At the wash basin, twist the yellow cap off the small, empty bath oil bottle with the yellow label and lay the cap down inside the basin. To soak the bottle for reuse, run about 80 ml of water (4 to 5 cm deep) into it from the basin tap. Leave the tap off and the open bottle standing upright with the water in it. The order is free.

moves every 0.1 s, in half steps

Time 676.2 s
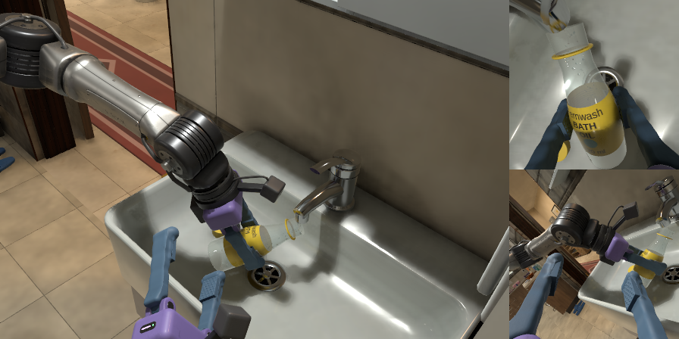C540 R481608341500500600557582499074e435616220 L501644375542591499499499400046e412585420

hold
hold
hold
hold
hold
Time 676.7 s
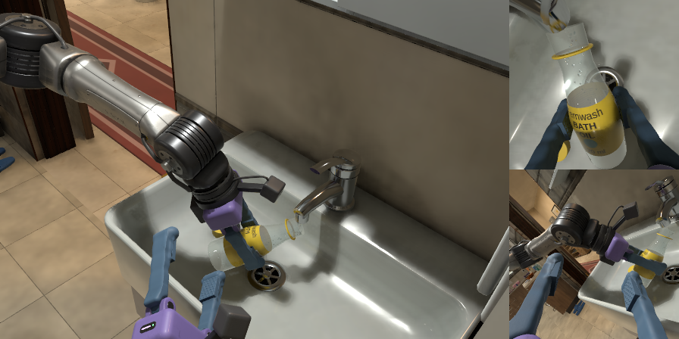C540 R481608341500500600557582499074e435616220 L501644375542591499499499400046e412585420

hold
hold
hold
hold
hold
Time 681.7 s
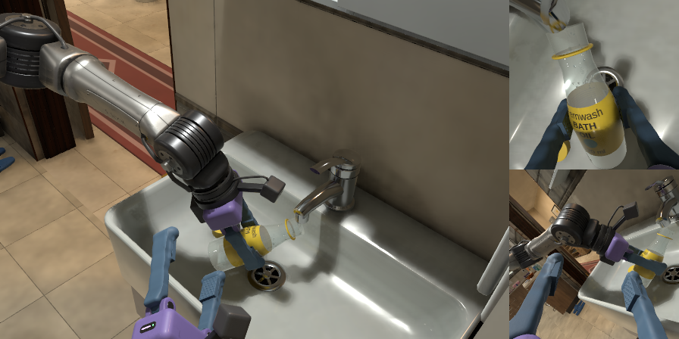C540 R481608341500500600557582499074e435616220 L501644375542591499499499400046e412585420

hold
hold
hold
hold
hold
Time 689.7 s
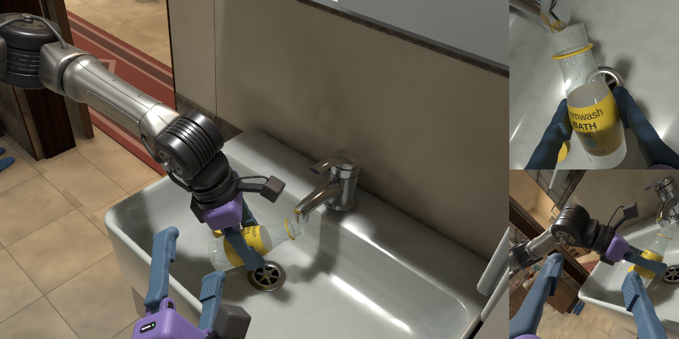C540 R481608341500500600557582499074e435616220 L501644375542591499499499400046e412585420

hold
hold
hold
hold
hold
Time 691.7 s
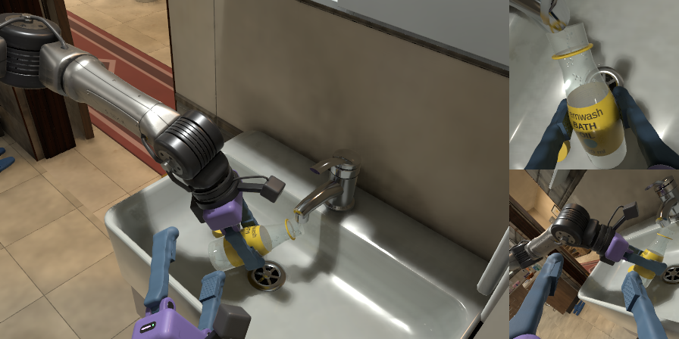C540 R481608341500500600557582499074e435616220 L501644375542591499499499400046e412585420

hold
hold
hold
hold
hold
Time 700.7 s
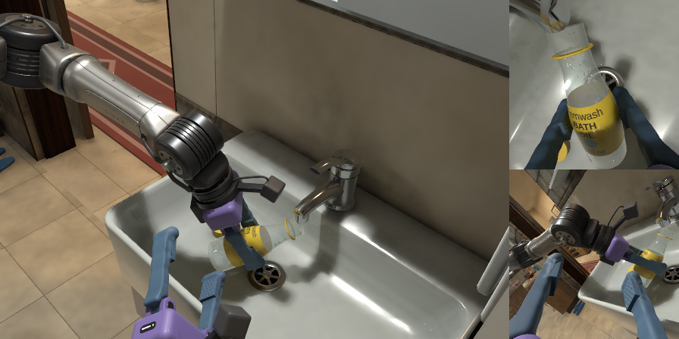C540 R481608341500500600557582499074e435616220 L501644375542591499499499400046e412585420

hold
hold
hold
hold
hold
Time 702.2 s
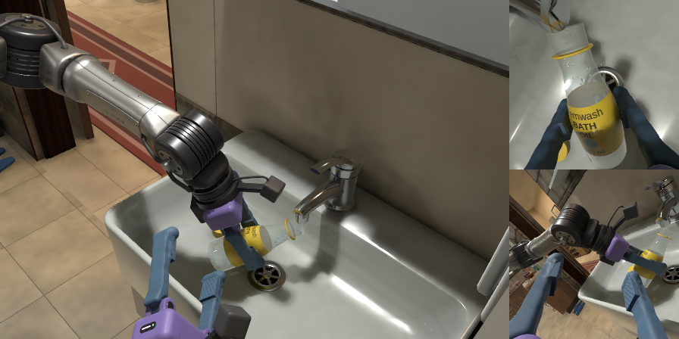C540 R481608341500500600557582499074e435616220 L501644375542591499499499400046e412585420

hold
hold
hold
hold
L497500499
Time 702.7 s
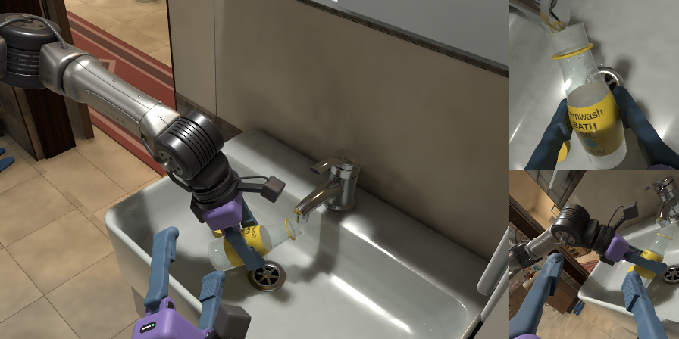C540 R481608341500500600557582499074e435616220 L501644375542591499499499400046e412585420

L490498499
L481496500
L468484499499500496500
L461470499498502489500
L467444500496502476500
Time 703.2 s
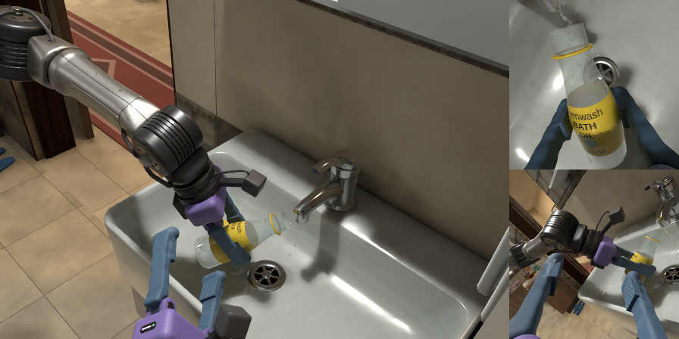C540 R481608341500500600557582499074e435616220 L494641375546589499499499400046e406583424

L481424503493504464500
L501426521495506456500
L522438538494506451500
L539452553494506447500
L545462561497506447500
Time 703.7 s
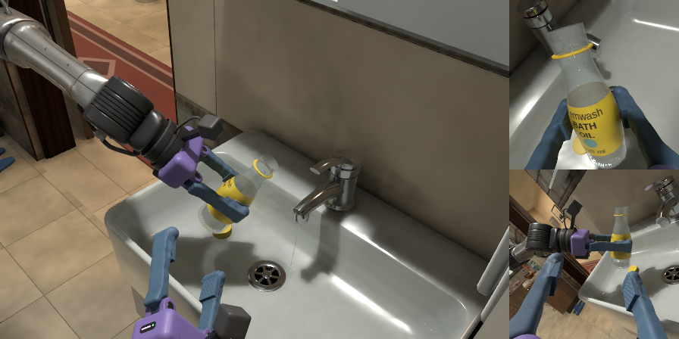C540 R481608341500500600557582499074e435616220 L497623382578562492493496400046e389576432

L532476546499506462500
L518488527499504479500
L514492517498502487500
L511492517500502488500
L512492511501502487500e492522498
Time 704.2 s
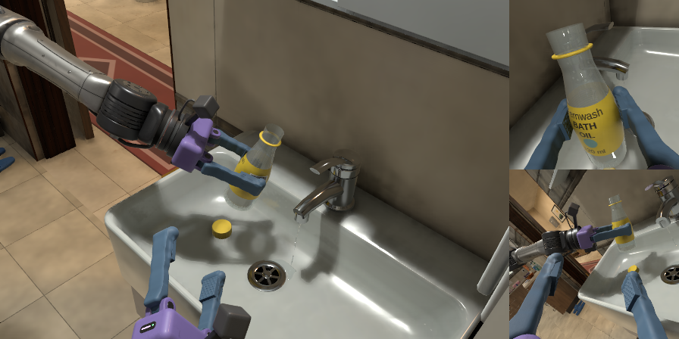C540 R481608341500500600557582499074e435616220 L503619390590542488488497401046e384576433

L513492513500502488500e484548494
L511492517498500487500e480554492
L509492521498500487500e483542492
L518488527500502481500e484552487
L534480545498504468500e486578475
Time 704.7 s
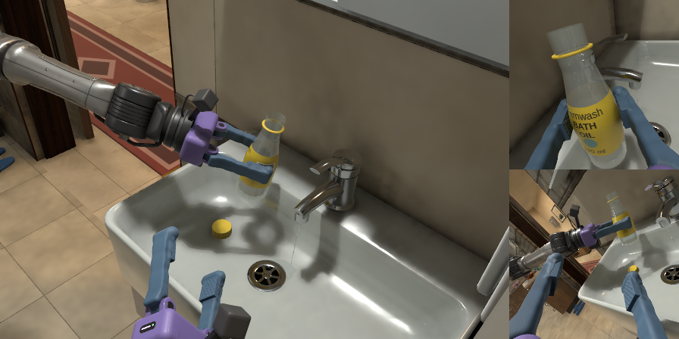C540 R481608341500500600557582499074e436616220 L506616395594529486486498401046e380589430

R500500500 L543482562498504463500e499580469
L546494563499502472500
L542506549499500484500
L530516531
L519520518
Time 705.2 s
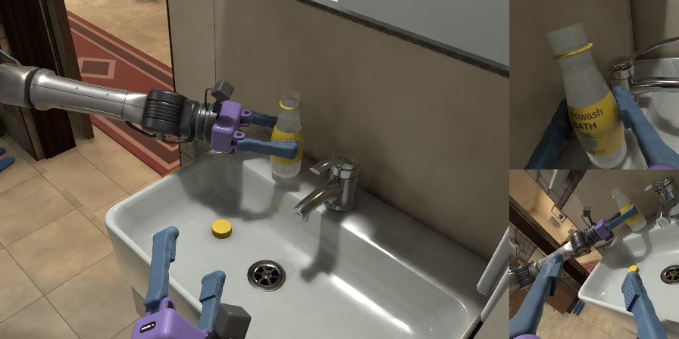C540 R481608341501500600557582499074e436616220 L517616409598509483483500401046e384600425

L510516508
L501510502500500500524e506494501
Le499492503
hold
hold
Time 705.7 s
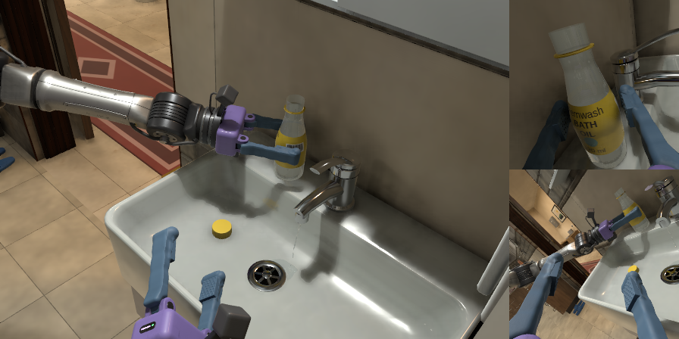C540 R481608341501500600557582499074e436616220 L518618410598508483483500401061e385599425

hold
hold
L494498502
L476494504
L457486504501500502500
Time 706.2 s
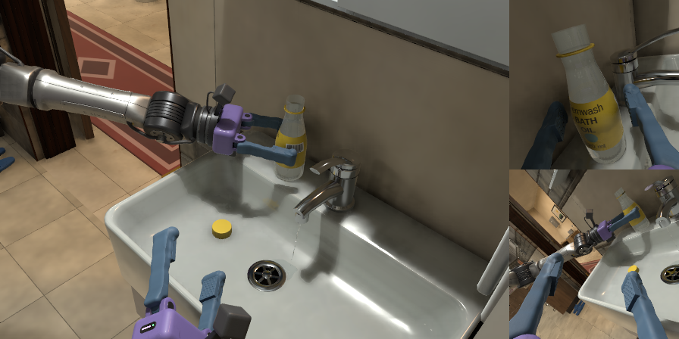C540 R481608341500500600557582499074e436616220 L516618411598509483483500401070e383599426

L438476497503498508500
L436468480504494517460
L453460450505488530460e466510499
L475458428506484539460
L493462423506482542460
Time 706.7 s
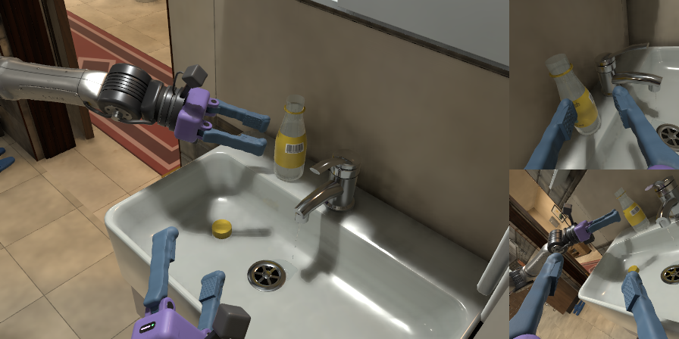C540 R481608341500500600557582499074e436616220 L503610403596526490490501401046e373600427

L511464429503480541467
L529470435499480539500e625528457
L545476442497480535500e639524438
L556480447496480534500
L560480453494482530500
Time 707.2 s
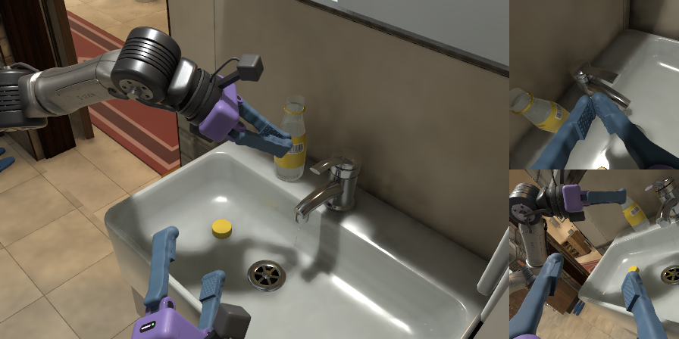C540 R481608341501500600557582499074e436616220 L510602385581558507508501400000e406605413

L562486464495484525500
L550502484498490516500
L532516501
L515520509500498500500
L506518506
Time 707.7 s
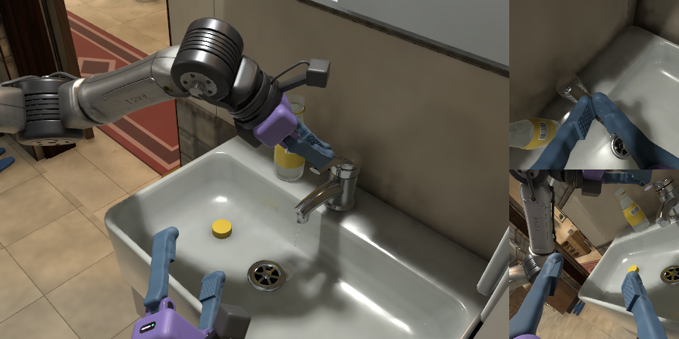C540 R481608341501500600557582499074e436616220 L523602380569571513518500402000e422602403

hold
R500500500 L500504500
hold
hold
hold
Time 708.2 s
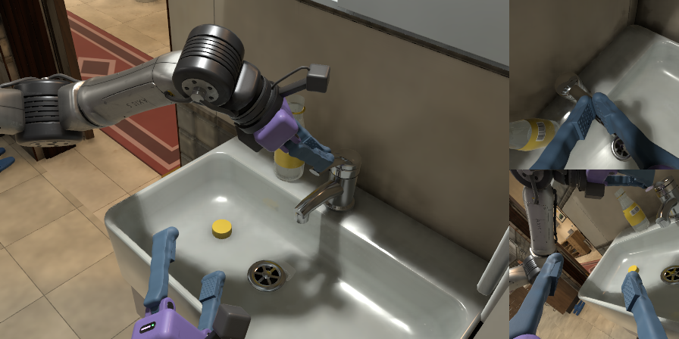C540 R481608341500500600557582499074e436616220 L524604380570571513518500402000e422602403

L500504500
L500506500
L500508500
L498512501
L498514501
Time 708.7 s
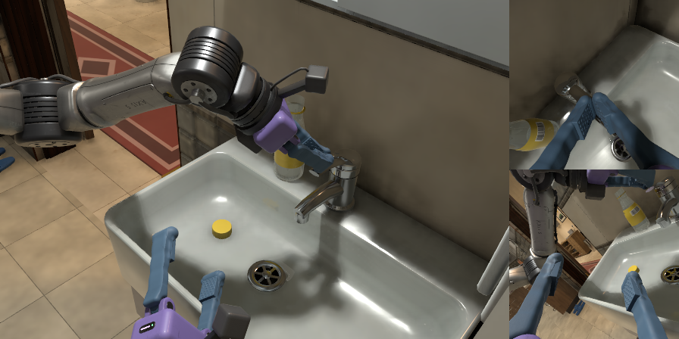C540 R481608341500500600557582499074e436616220 L524604380570570513518500402000e421603403

L500518500
L501502502
hold
hold
L500502500
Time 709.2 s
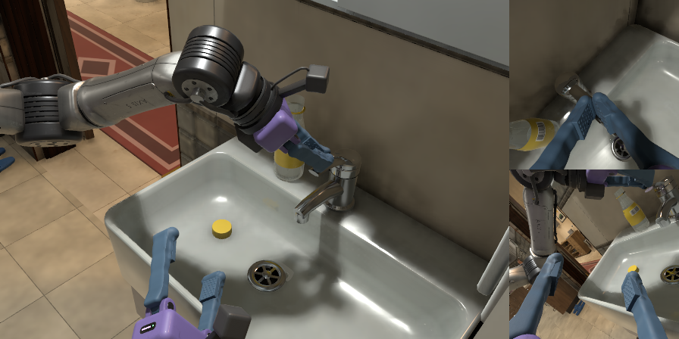C540 R481608341500500600557582499074e436616220 L524604380570571513518500402000e421603403

hold
hold
L500496500
L499490498
L490478492
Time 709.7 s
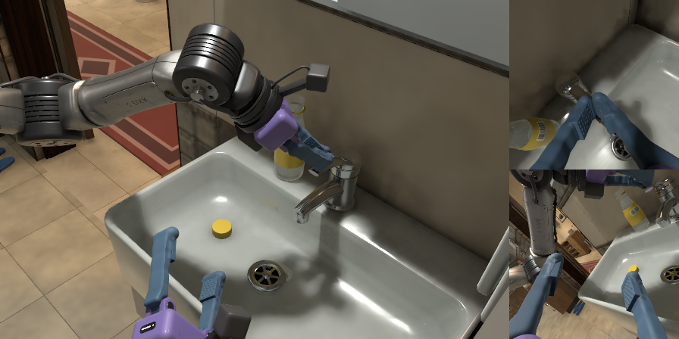C540 R481608341500500600557582499074e436616220 L524603380569571513518500402000e422602403

L478472485500500500540
L462472475500500500540
L448474465500500500540
L435476456500500500540
L432476451500500500540e493482519
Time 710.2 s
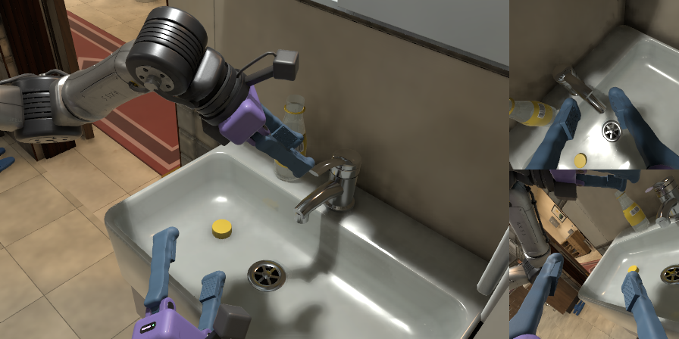C540 R481608341500500600557582499074e436616220 L512596372570570513518500402042e420602405

L436480453498500501538e494464530
L443484461499500503500e496462527
L458490472e499470517
L475494483e500480512
L489498490
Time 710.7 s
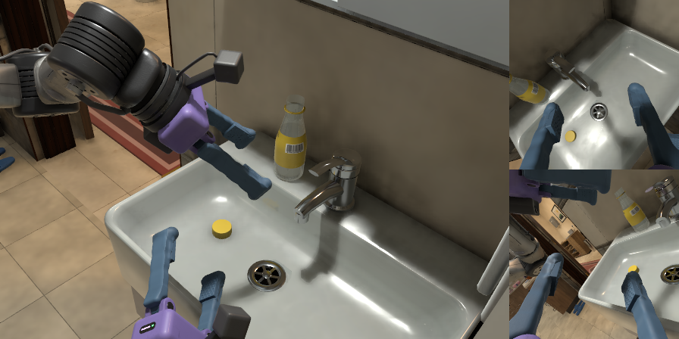C540 R481608341500500600557582499074e436616220 L498592363570571513518500402080e419594411

hold
L500500500
hold
hold
hold
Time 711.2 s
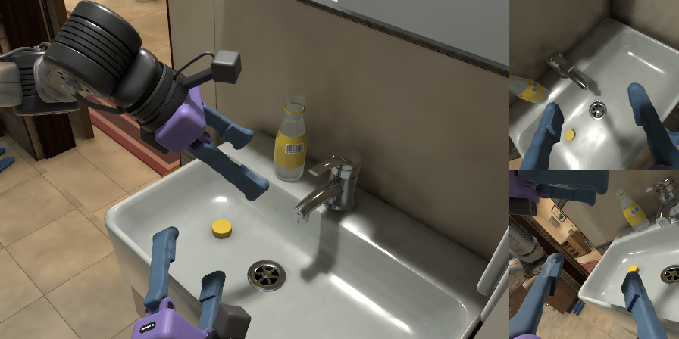C540 R481608341500500600557582499074e436616220 L498592362569571513518500402080e420594411

hold
hold
hold
hold
hold
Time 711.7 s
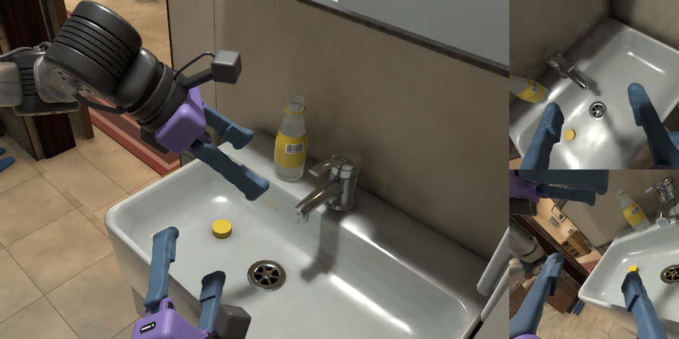C540 R481608341500500600557582499074e436616220 L498592362569571513518500402080e419594411

hold
hold
hold
hold
hold
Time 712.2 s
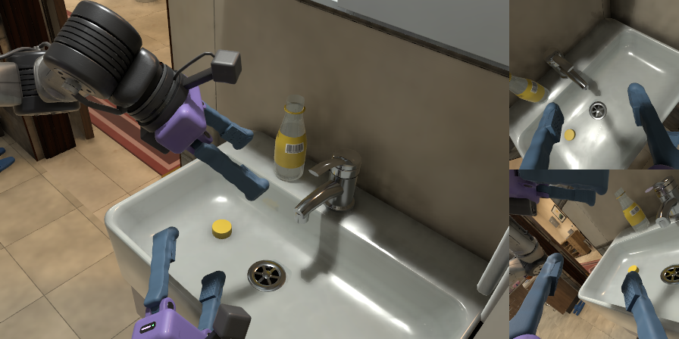C540 R481608341500500600557582499074e436616220 L498592362569571513518500402080e419594411

done
